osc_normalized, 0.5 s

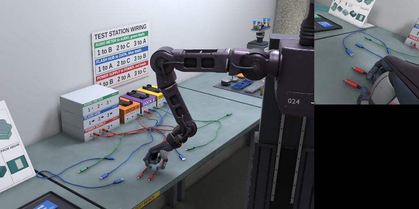R 150 -491 874, 45 -6 -89, -14 -99 0, 8, tips 14 25 91, 15 54 92, 5 36 62, -9 34 55, -19 34 49. Base. Camera 1398 -185 1642, -90 -21 -37, -23 97 1

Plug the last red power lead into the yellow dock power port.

[0.058, -0.026, -0.144, 0.002, -0.001, 0.030, 0.80, 0.000, 0.000, 0.000, 0.000, 0.000, 0.000, 0.000, 0.000, 0.000, 0.000, 0.000, 0.000, 0.000, 0.000, 0.000, 0.000, 0.000, 0.000]
